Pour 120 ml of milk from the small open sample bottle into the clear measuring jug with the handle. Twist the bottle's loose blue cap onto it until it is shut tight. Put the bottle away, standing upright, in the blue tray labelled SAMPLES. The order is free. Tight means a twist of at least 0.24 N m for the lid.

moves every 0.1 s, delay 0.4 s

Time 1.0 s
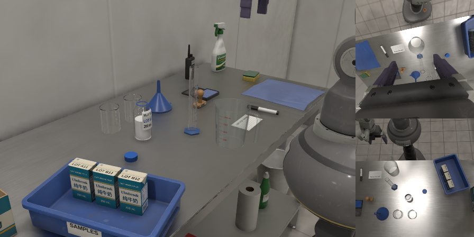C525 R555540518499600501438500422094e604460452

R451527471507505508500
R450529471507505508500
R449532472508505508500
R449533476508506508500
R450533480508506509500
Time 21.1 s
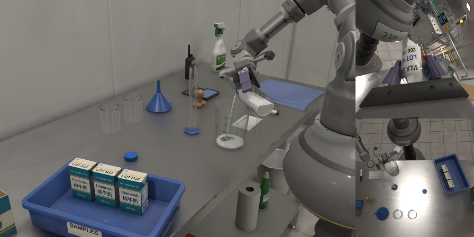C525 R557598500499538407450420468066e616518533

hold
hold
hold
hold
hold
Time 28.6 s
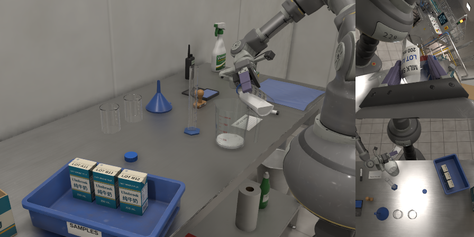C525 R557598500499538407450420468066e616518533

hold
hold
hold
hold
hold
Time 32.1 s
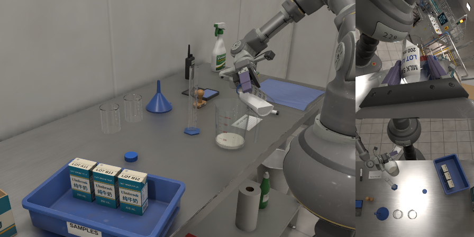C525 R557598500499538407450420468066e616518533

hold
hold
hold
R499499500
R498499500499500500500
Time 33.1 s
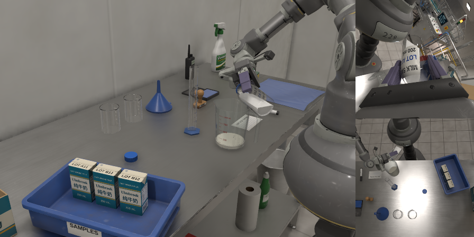C525 R556598500499538407450420468066e616518533

R500498500498500499500
R500498500497500499500
hold
R500498500498500499500
R500498500498500499500
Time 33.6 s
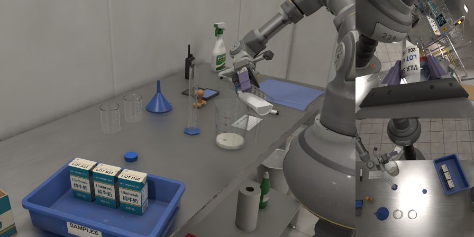C525 R556597500500535406449419470066e615519533

hold
hold
hold
hold
hold
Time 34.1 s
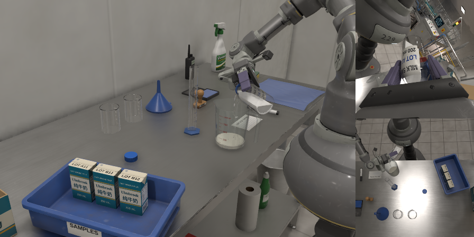C525 R556597500500533405448419472066e615520534

hold
hold
hold
hold
hold
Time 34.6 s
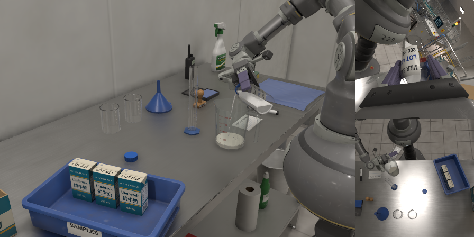C525 R556597500500532405448419473066e615521534

hold
hold
hold
hold
hold
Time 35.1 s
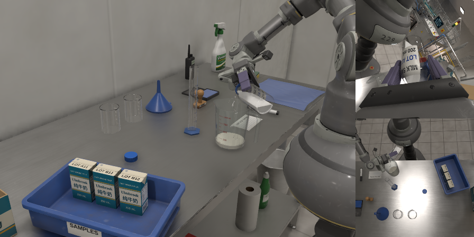C525 R556597500500532405448419473066e615521534

hold
hold
hold
hold
hold
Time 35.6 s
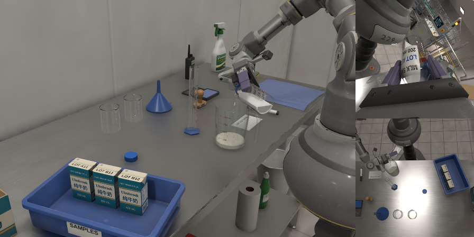C525 R556597500500532405448419473066e615521534

hold
hold
hold
hold
hold
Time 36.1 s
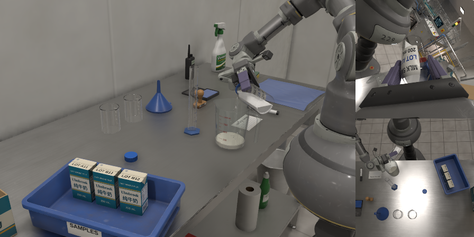C525 R556597500500532405448419473066e615521534

hold
hold
hold
hold
hold
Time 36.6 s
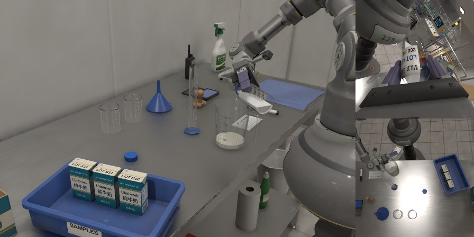C525 R556597500500532405448419473066e615521534

hold
hold
hold
hold
hold
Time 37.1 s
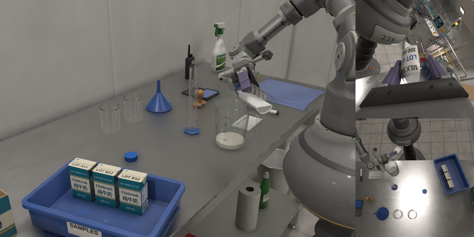C525 R556597500500532405448419473066e615521534

hold
hold
hold
hold
hold
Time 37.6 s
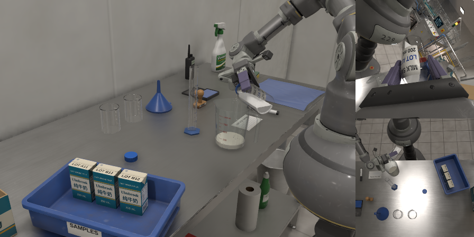C525 R556597500500532405448419473066e615521534

hold
hold
hold
hold
hold
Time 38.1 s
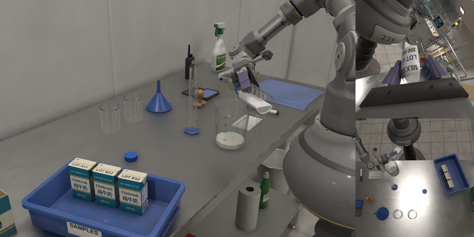C525 R556597500500532405448419473066e615521534

hold
hold
hold
hold
hold
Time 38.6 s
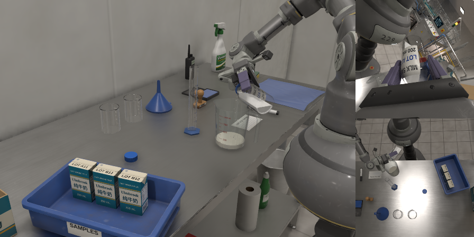C525 R556597500500532405448419473066e615521534

hold
hold
hold
hold
hold
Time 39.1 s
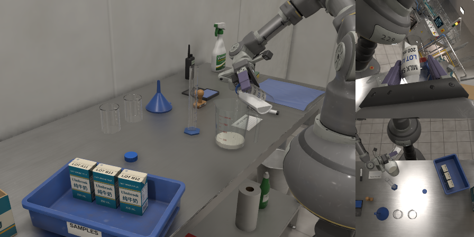C525 R556597500500532405448419473066e615521534

hold
hold
hold
hold
hold
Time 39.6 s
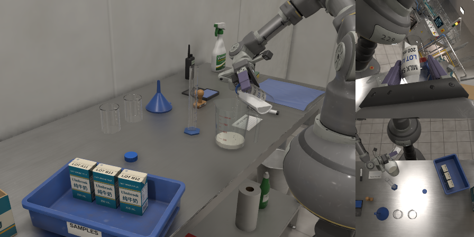C525 R556597500500532405448419473066e615521534

hold
hold
hold
hold
hold
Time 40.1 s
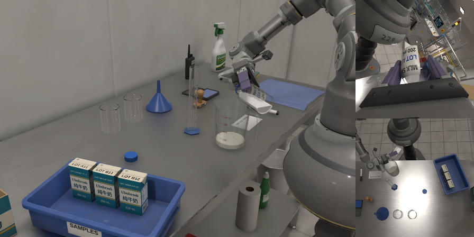C525 R556597500500532405448419473066e615521534

hold
hold
hold
hold
hold
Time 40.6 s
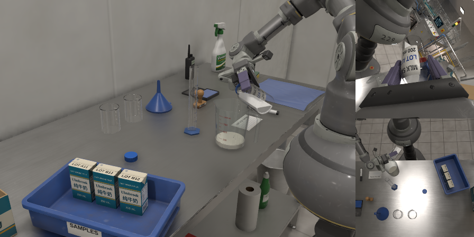C525 R556597500500532405448419473066e615521534

hold
hold
hold
R500499499499500500500
R499499499
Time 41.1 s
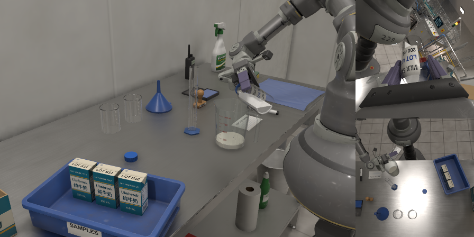C525 R556597500500532405448419473066e615521534

hold
hold
R500499500
Re502503501
hold
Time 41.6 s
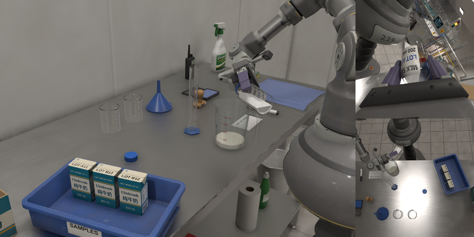C525 R556597500500532405448419473066e615521534

hold
R500499500499500500500
hold
hold
hold
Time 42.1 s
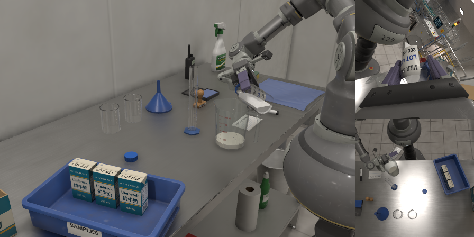C525 R556596500500531405448419473066e615521534

hold
hold
hold
hold
hold
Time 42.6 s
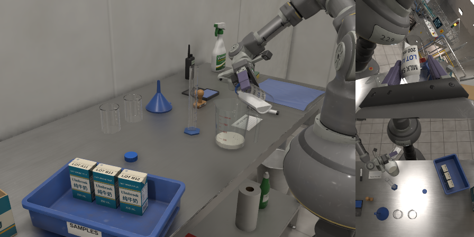C525 R556596500500531405448419474066e615522534

hold
hold
hold
hold
hold
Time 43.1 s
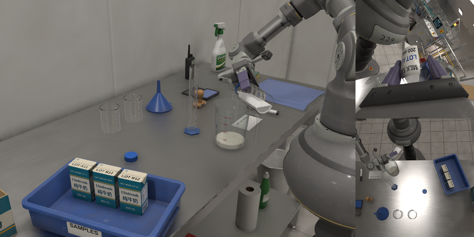C525 R556596500500531405448419474066e615522534

hold
hold
hold
hold
hold
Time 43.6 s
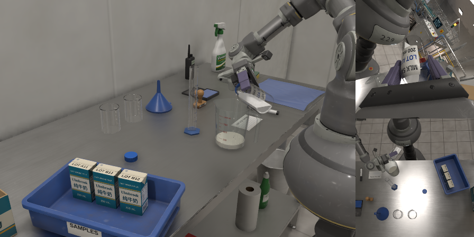C525 R556596500500531405448419474066e615522534

R501500499501500500500
R501500499502500500500
R501501499504500501500
R500502499506500502500
R500503500508500503500
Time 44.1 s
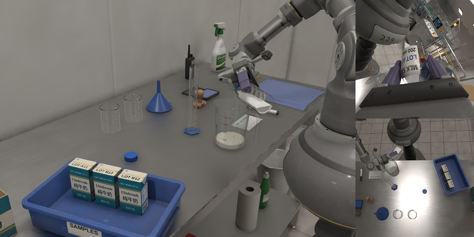C525 R556596500500531405448419474066e615522534

R500504500510500503500
R500505500511500503500
R500505500512500503500
R500504500512501502500
R500504500513501502500
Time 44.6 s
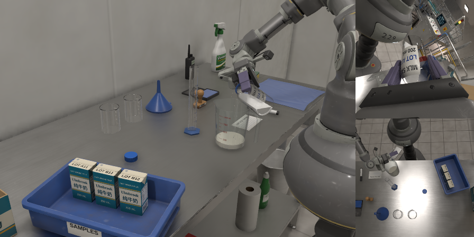C525 R556597500499537407450420468066e616519533

R500504501513501501500
R500504501512501501500
R500503501511501500500
R500503501510502500500
R500502501508501500500
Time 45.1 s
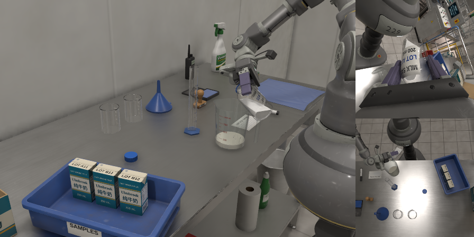C525 R556599500498550414452424457066e617513530

R500502500506501500500
hold
R500500500
hold
hold
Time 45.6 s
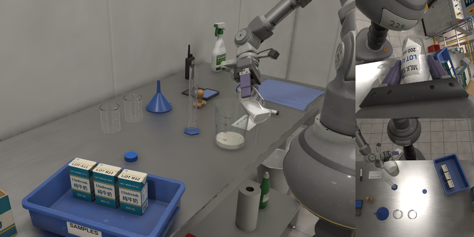C525 R556601501496563423452431446066e617506527

hold
hold
R499499499501501499500
R498498498502501499500
R497496497504502499500
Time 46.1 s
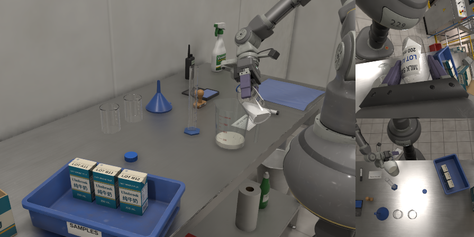C525 R556601501496565424451432445066e617505526

R495496497506502499500
R494495497507503498500
R492495496509503498500
R491494494510504498500
R489494494512504497500
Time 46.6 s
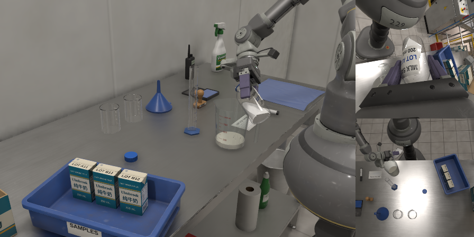C525 R555601500495567426450434444066e616503525

R488494493513505497500e489474481
R486494494514505496500
R485495494515506497500
R484497494515506497500
R483499493516507497500
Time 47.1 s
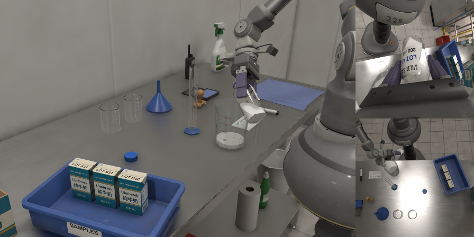C525 R552599499494576436445443438066e613495520

R481501493516508498500
R479502493516509499500
R478503493515509500500
R476503494515509500500
R476505494515509500500
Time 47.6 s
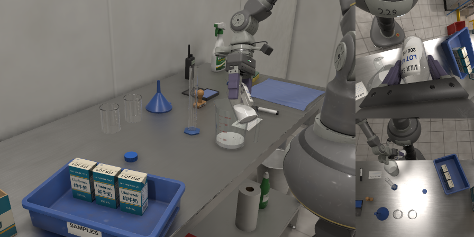C525 R546598496493587451439458433066e607485511

R474505495515509500500
R474506495515509500500
R474506496516509501500
R474507497516509501500
R473507498516509501500
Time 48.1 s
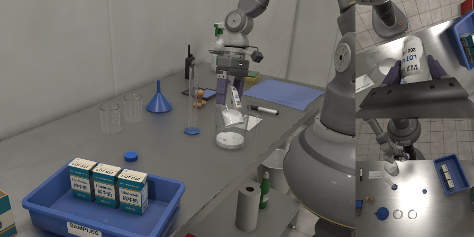C525 R537600494489596473429474434066e596477501

R473508498515509500500
R472509499515509500500
R472510500515509501500
R472511501515509501500
R472512503514508502500
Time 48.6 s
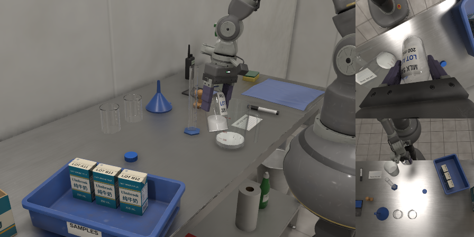C525 R527603492487599495422486439066e581473489

R471513505513508503500
R470516507512507503500
R470519508512507503500
R471522508511507503500
R472523508511507503500
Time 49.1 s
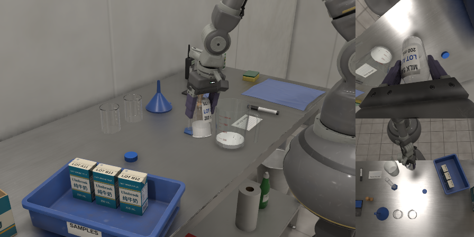C525 R517607493486598513415495447066e563475472

R474522508511506503500
R477522508510506503500
R482522507509505502500
R486522506508504502500
R490522505
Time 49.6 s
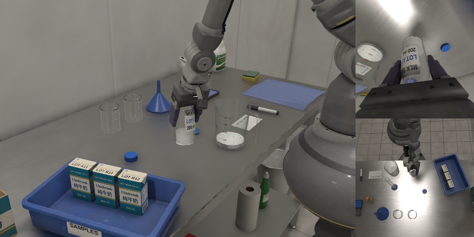C525 R505615495484595529411499455066e545484455

R493521504504502501500
R495519503503501501500
R497516502
R498512501502500501500
R498508500
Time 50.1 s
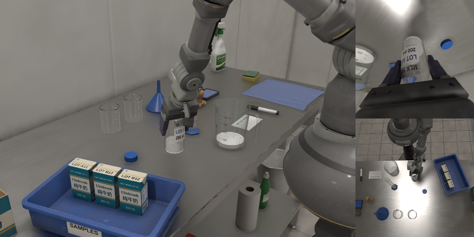C525 R497624498483590540408501461066e533497441

hold
hold
hold
hold
R501500500
